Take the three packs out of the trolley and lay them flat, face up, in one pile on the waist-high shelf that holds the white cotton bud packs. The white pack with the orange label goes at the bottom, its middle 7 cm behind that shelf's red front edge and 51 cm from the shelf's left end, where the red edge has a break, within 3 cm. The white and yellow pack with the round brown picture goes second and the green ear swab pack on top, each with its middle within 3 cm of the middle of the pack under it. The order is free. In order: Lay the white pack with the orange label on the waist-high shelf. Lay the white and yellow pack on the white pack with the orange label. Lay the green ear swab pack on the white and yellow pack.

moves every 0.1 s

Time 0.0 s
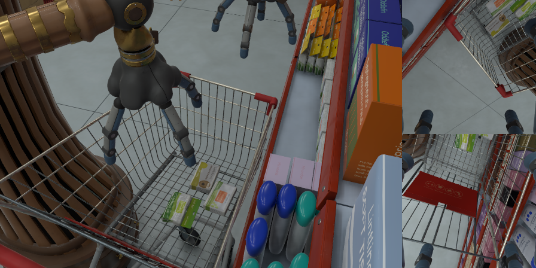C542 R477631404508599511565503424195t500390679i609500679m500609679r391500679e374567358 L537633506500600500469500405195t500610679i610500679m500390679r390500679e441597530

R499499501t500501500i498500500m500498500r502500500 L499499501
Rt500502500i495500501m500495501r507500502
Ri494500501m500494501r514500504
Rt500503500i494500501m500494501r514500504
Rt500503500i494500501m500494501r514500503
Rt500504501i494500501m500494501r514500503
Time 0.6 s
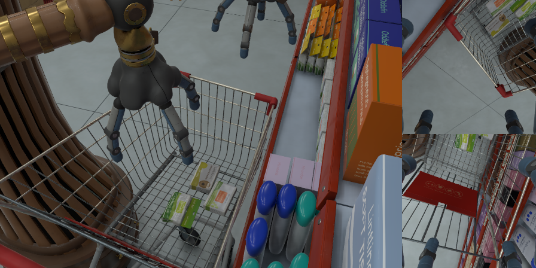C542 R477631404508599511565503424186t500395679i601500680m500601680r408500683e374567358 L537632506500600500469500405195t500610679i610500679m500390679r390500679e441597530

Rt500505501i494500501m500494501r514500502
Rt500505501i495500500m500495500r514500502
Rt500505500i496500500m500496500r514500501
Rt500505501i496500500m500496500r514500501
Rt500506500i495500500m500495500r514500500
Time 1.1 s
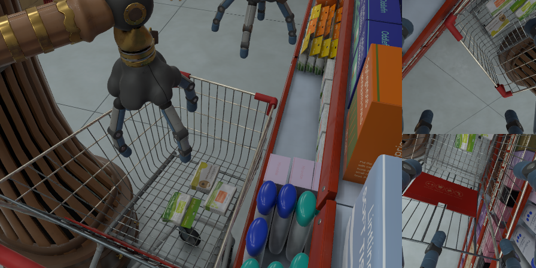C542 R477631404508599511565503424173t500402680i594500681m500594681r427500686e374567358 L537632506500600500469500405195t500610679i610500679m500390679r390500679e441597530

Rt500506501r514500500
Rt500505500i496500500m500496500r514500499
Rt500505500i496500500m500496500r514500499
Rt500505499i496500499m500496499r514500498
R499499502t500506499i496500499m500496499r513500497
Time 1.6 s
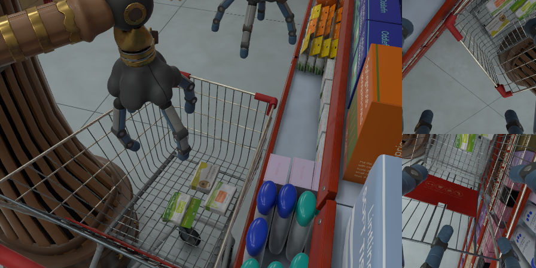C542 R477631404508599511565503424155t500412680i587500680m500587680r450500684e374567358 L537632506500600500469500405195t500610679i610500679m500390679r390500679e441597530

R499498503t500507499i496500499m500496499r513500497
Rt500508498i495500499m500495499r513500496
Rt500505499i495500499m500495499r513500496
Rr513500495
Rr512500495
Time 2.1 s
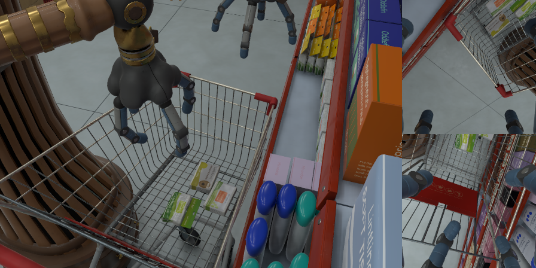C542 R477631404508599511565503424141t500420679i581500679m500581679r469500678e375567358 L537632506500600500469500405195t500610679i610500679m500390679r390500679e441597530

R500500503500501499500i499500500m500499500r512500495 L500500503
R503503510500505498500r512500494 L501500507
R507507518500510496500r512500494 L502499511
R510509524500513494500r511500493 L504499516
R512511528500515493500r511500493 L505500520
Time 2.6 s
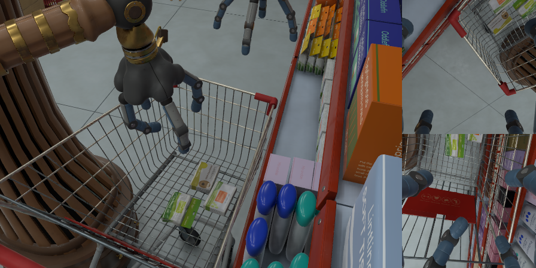C542 R481634412516598509552500414140t500420679i580500679m500580679r486500669e374573362 L539632511500600500469500405195t500610679i610500679m500390679r390500679e442597531

R513511529500516493500r511500493e503522521 L505500521
R513512529501516493500r510500492e503521522 L505499521
R512512528501516493500r510500492 L505499520
R512513527500516492500r510500492 L505499520
R512514527500516492500r509500491 L505499520
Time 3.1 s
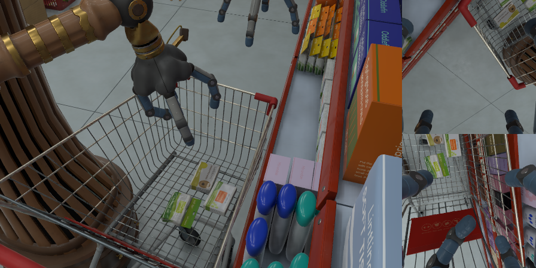C542 R489642426530595503523496403140t500420679i580500679m500580679r501500658e375586376 L542632522500600500469500405195t500610679i610500679m500390679r390500679e444597534

R512515527500516493500r509500491 L505499519
R512516527500515493500r508500491e503521531 L504500517
R512518526500515492500r508500491e502519531 L503500514
R512520523500516492500r508500490e500519534 L502499512
R512521523500516492500r507500490e501519537 L502499509
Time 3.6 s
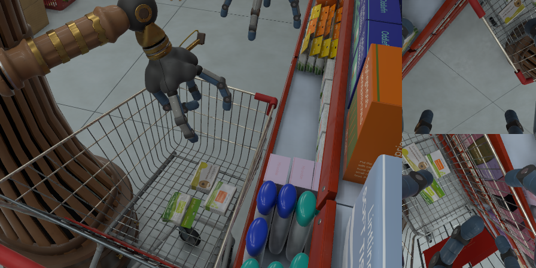C542 R497652439542591494492497400140t500420679i580500679m500580679r514500643e376597394 L544632530500600500469500405195t500610679i610500679m500390679r390500679e446596537

R512524523500515494500r507500490e503517537
R512528523500513495500r506500490e507515537
R514535524500509498500r506500490e512511534 L499499500
R515540524501506500500r505500490e515509536
R514541521501504501500r505500489e515507535
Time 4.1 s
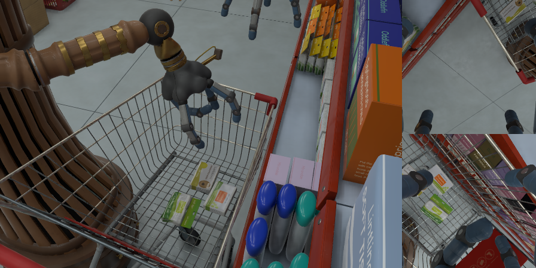C542 R506670452542590487473498404140t500420679i580500679m500580679r522500629e381605414 L545633530500600500469500405195t500610679i610500679m500390679r390500679e446596537

R512542518501504501500r505500489e518502524
R510545514501504501500r503500490e525496513
R510547511501505501500r502500492e530492507
R510547510502505501500r500500494e533491508
R510545510502504501500r500500495e534490510
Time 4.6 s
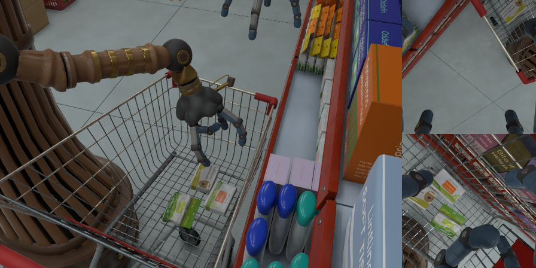C542 R512696459537592484464499407140t500420679i580500679m500580679r526500615e395603422 L545633530500600500469500405195t500610679i610500679m500390679r390500679e446596537

R509541509502503501500e534489512
R509536508502503501500
R507529506502503501500
R505523504
R503513502501501500500 L498499500
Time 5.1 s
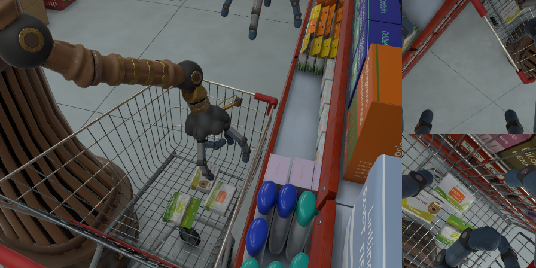C542 R516713463534593484459499409140t500420679i580500679m500580679r526500613e410597430 L545633530500600500469500405195t500610679i610500679m500390679r390500679e446596537

hold
hold
hold
hold
hold
R499499499
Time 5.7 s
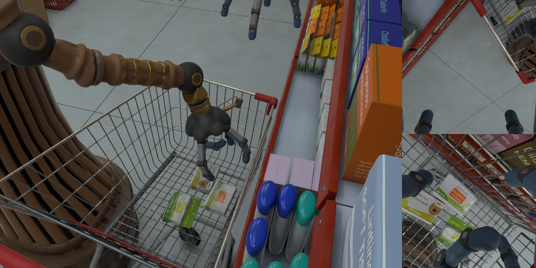C542 R516713463534593484459500409140t500420679i580500679m500580679r526500613e411597431 L545633530500600500469500405195t500610679i610500679m500390679r390500679e446596537

R499499498 L498498499
hold
R498499499
hold
hold
Ri487500500
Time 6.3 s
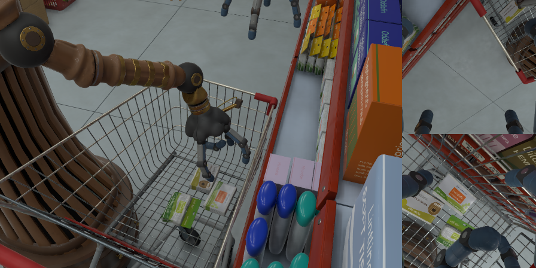C542 R516713462534593484459500409140t500420679i580500679m500580679r526500613e411597431 L544632530500600500469500405195t500610679i610500679m500390679r390500679e446596537

Ri495500503
Ri495500503
Ri487500499
Ri487500499
Ri487500499
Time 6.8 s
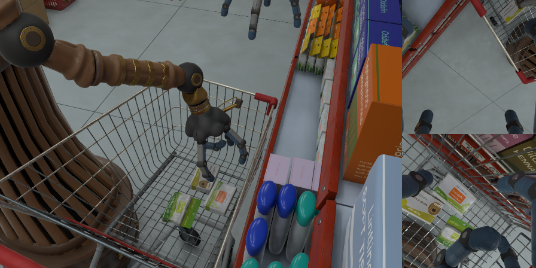C542 R516713462534593484459500409140t500420679i564500680m500580679r526500613e411597431 L544632530500600500469500405195t500610679i610500679m500390679r390500679e446596537

Ri487500498
Ri487500498
Ri487500497
Ri487500497
Ri488500496
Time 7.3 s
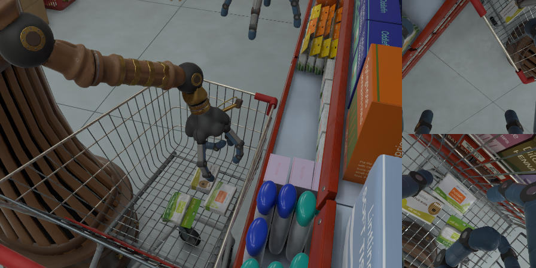C542 R516713462534593484459500409140t500420679i548500678m500580679r526500613e411597431 L544632530500600500469500405195t500610679i610500679m500390679r390500679e446596537

Ri488500496
Ri488500495
R499503500i488500495e505501500 L499503500e502502499
R499510500i489500495e505508500 L499510500e502509499
R499517499i489500494e504516501 L498517500e502516499
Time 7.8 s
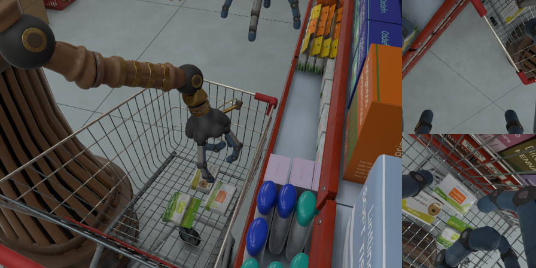C542 R516716462534593484459500409140t500420679i529500670m500580679r526500613e411599431 L544635530500600500469500405195t500610679i610500679m500390679r390500679e446598537

R499522500i489500494e504519503 L499522499e502520500
R499525500i489500494e505519504 L499525499e501521500
R499523500i490500493e505519503 L498524500e501520500
R498520499i490500493e503519501 L498521500e502519499
R498518500i490500493e502519501 L498518500e503519499
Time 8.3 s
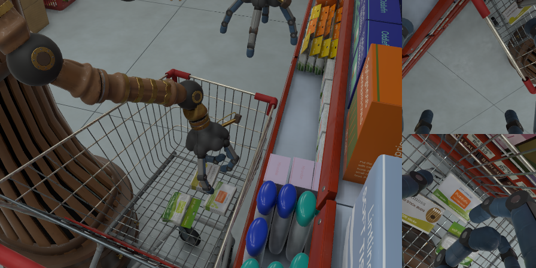C542 R516729462534593484459500409140t500420679i513500660m500580679r526500613e412610432 L544648530500600500469500405195t500610679i610500679m500390679r390500679e445610537

R498519500i491500492e503519501 L498518500e503519499
R499519499i491500492e503519501 L499519500e503519499
R499520499i492500492e503519502 L499520499e503519499
R499519500i493500494e503519501 L499519499e503519499
R499515500i493500494e501520498 L499515500e504519499
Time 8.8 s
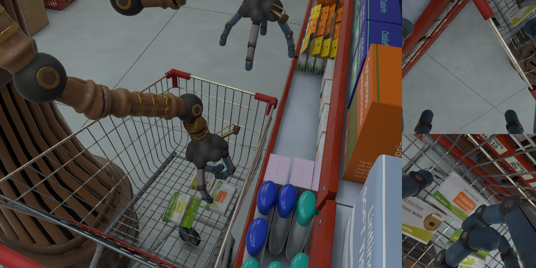C542 R516739462534593484459500409140t500420679i501500650m500580679r526500613e412621432 L544658530500600500469500405195t500610679i610500679m500390679r390500679e445621537

R499508499i493500495e500515498 L499508500e504513499
Ri494500495
Ri494500495
Ri494500494
Ri494500494
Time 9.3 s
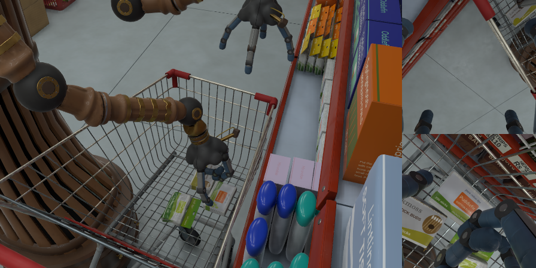C542 R516742462534593484459500409140t500420679i493500644m500580679r526500612e411625431 L544661530500600500469500405195t500610679i610500679m500390679r390500679e446625537

R499499500i494500494
R500503500i494500494r499500502
R501509500500499500500i494500493
R502515500i494500493
R502520499500499500500i494500493
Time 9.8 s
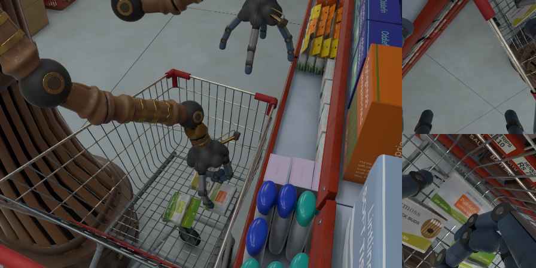C542 R517746462534593485460500409140t500420679i488500640m500580679r526500611e414624434 L544661530500600500469500405195t500610679i610500679m500390679r390500679e446625537

R502521499i494500493
R501518499
R499515500i494500492
R498512500i494500491
R498507500i494500491
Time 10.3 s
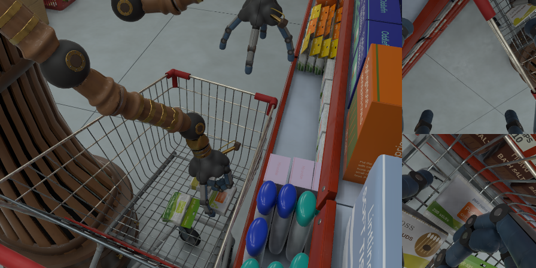C542 R518757462534593485460499408140t500420679i486500640m500580679r526500611e423619446 L544661530500600500469500405195t500610679i610500679m500390679r390500679e446625537

R499501499500499499500i494500491
R498498499
Ri494500491
hold
Rt500519500i494500490m500487500
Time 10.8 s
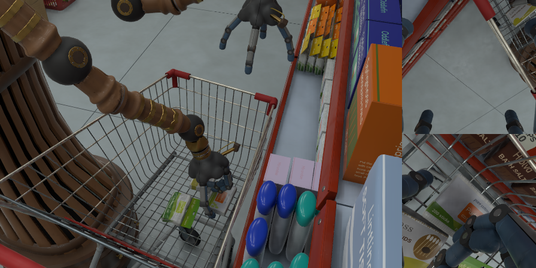C542 R518758462535593485461500408140t500420679i485500640m500580679r526500611e423619447 L544661530500600500469500405195t500610679i610500679m500390679r390500679e446625537

hold
Rt500518500m500488500
Rt500515500m500490500
Rt500514500m500490500
Rt500511500m500491500
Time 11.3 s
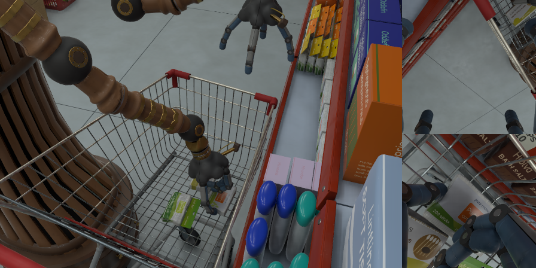C542 R518758462535593485461500408098t500446679i485500640m500564679r526500610e423619447 L544661530500600500469500405195t500610679i610500679m500390679r390500679e446625537

Rm500491500
Rm500491500
Rm500491500
Rm500491499
Rt500502499m500490499
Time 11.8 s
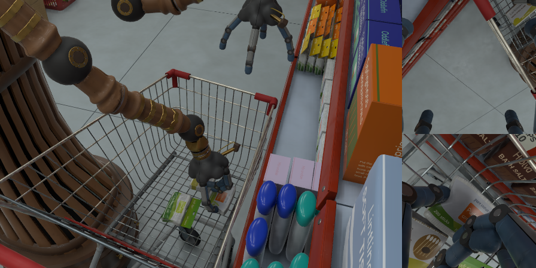C542 R518758462535593485461500408085t500451680i485500640m500555680r526500610e423619447 L544661530500600500469500405195t500610679i610500679m500390679r390500679e446625537

Rm500492499
hold
hold
hold
R497497500
hold
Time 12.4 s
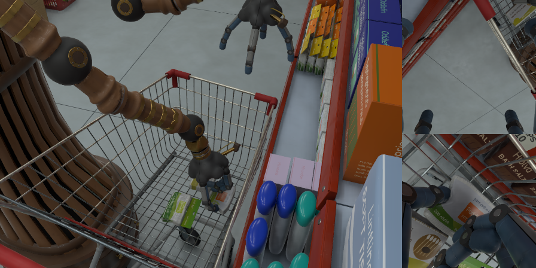C542 R518758462535593485461500408079t500451679i485500640m500550679r526500610e422619447 L544661530500600500469500405195t500610679i610500679m500390679r390500679e446625537

hold
hold
R498490499
R498480499
R497470499 L498498499
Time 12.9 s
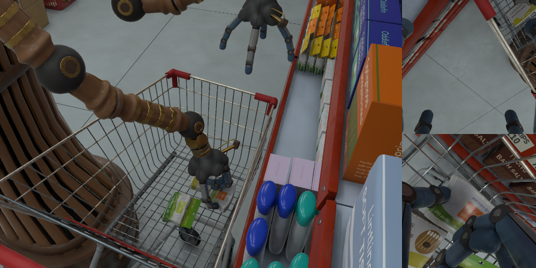C542 R517754462535593485461500408079t500451679i485500640m500550679r526500610e418622440 L545661530500600500469500405195t500610679i610500679m500390679r390500679e446625537

R498463498e475513475
R499455496500499499500e468516483
R499448493499499498500
R499445491499499498500
R500445492499499497500
